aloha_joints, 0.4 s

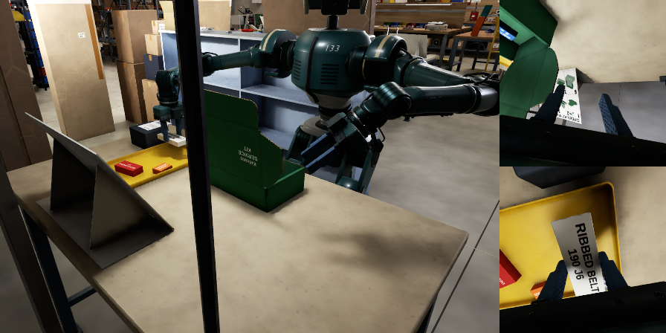R joints 67 64 -69 94 -100 90 -62, 468 -375 81, 0 0 -100, -100 0 0, 48. L joints 76 70 -74 100 -74 48 -23, 550 273 207, 52 -56 -64, 71 70 -4, 55. Torso joints 369. Base. Camera 1152 645 527, -66 -61 -43, -68 74 -1
[1.331, 1.230, -1.284, 1.739, -1.294, 0.831, -0.404, 0.50, 1.167, 1.114, -1.208, 1.640, -1.751, 1.579, -1.074, 0.44, 0.369, 0.000, 0.000, 0.000]

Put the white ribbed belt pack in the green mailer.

[1.331, 1.230, -1.284, 1.738, -1.295, 0.831, -0.404, 0.50, 1.264, 1.002, -1.184, 1.800, -1.709, 1.729, -0.812, 0.36, 0.369, 0.000, 0.000, 0.000]
